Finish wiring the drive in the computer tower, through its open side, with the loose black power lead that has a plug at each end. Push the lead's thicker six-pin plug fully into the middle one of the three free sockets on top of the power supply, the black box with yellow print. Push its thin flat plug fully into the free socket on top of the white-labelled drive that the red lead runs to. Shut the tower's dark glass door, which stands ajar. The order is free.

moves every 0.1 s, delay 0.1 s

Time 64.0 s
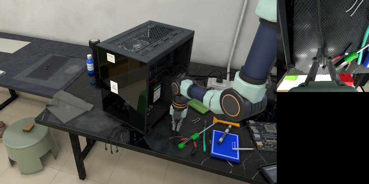C535 R549689446500600500594500466005e580602383

R480494480500503500500
R475498476500503500500
R473499474500503501500
R472500472499503501500
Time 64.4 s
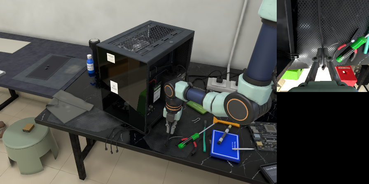C535 R540687437501600501593499462005e582602380

R472500472499503501500
R471499473499503501500
R473499473499503501500
R476500476
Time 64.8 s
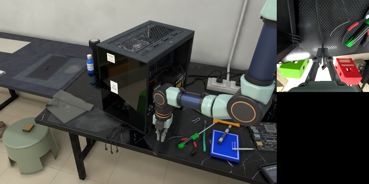C535 R528686425501600501591500458005e583602379

R482500480499502501500
R487500484
R492500486
R494500488
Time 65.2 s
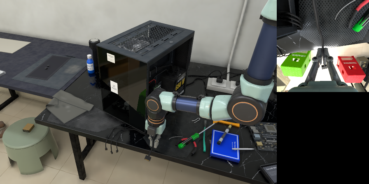C535 R521686417500600501590500456005e583602380

R495501490
R497501494500500500500
R500500500
R505500509
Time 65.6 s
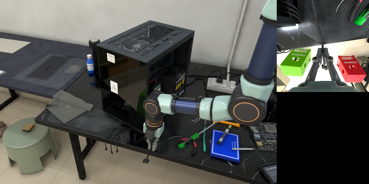C535 R520686414500600501590500456005e583602381

R508501518
R512501525
R514501529
R516501530
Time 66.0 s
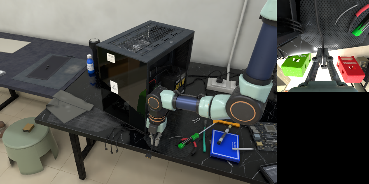C535 R524687423500600500590500456005e582602381

R515502530
R513504526
R510506521
R507509515
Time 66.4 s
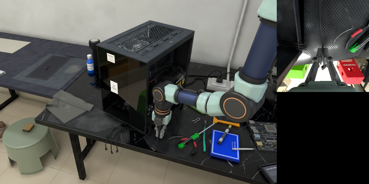C535 R530688434500600500590500456005e579602383

R504511511
R503509506
R502506504
R501503502
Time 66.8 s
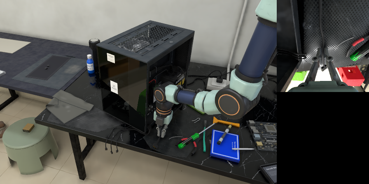C535 R531692438500600500590500456005e577602386

hold
hold
hold
R500500500500500500514
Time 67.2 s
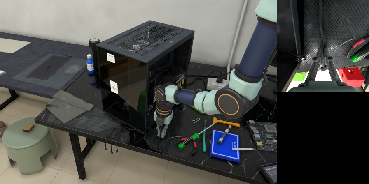C535 R532693439500600500590500456005e577602386

R500500500500500500503
R500500500500500500512
hold
hold
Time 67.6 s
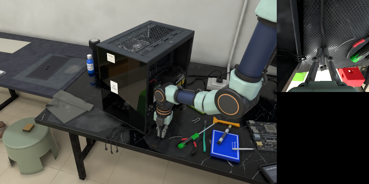C535 R532693439500600501590500456009e577602386

hold
R500500500500500500507
R500497500
R500493500
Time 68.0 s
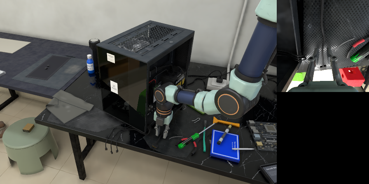C535 R532692439500600500590500456025e577602386

R500488499
R500483498500500501500
R499482494501500503500
R498483489502500505507
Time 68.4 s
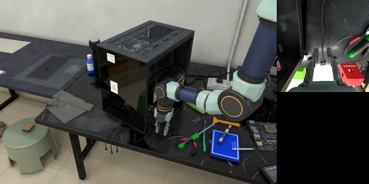C535 R531686438499600501590502456025e579602384

R497489483504500508500
R497494480505500510511
R497497476505500512500
R495498476505500513500
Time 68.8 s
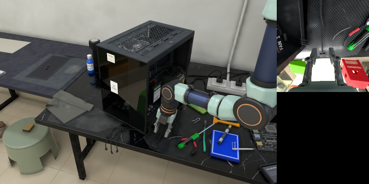C535 R530682431487599507589515456038e587601375

R496498478505500512500
R497498481505500510500
R498499486504500508500
R499500491502500505500
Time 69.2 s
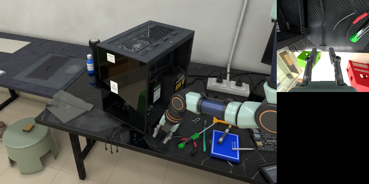C535 R529681422472595514585532458038e597599366

R499499496501500503500
hold
hold
hold
R499504501498500498500
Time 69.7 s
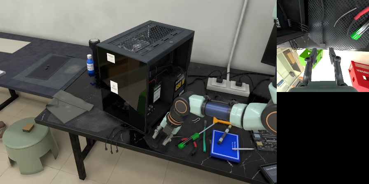C535 R528681420468593516584536459038e600598364

R497508504497500496500
R494513508496501494500
R494518509495501491500
R494517508495501492500
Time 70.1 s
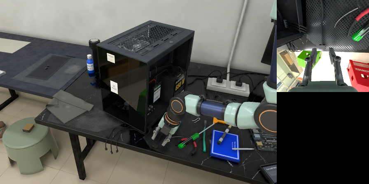C535 R527684422473596512585530457038e596599368

R495514505497500495500
R498511502
R498509501500500499485
R499506501
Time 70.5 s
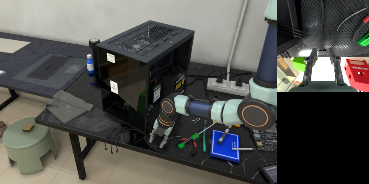C535 R525691424481598508587521455038e589601375

R499504500
hold
R498501501500500501482
hold
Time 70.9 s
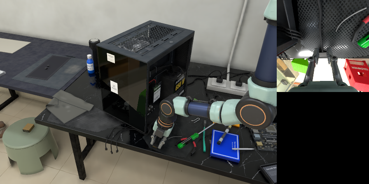C535 R525692424482598508587520455024e588601376

hold
hold
hold
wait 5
R499497501
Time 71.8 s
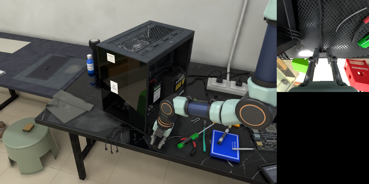C535 R525692424481598507587520455023e588601376

R499493501
R500488500499502501500
R501484500498504501500
R502483501497507501500
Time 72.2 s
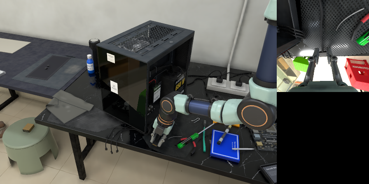C535 R525689424480598507586521453023e589601375

R503486502495510502500
R504490502493513503500
R504493503492515503500
R505494503491516503500
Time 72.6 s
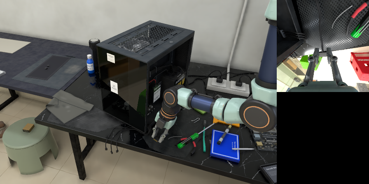C535 R526683425478597503576519438023e590601372

R505493504491516503500
R505493503491516503500
R504494503491516503500
R504494503491517503500
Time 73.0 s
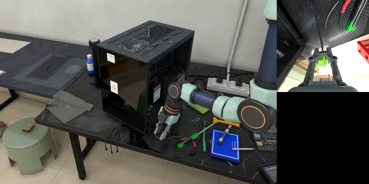C535 R528680427473596495559513420023e589601371

R504493503491517503500
R505493503491516503500
R505494503491516503500
R505494503491516503500
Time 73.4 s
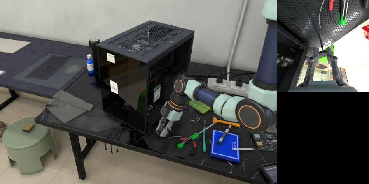C535 R530677428466594490537503407023e587601371

R505493503490516503500
R505493504490516503500
R504494504490516503500
R504494503491516503500
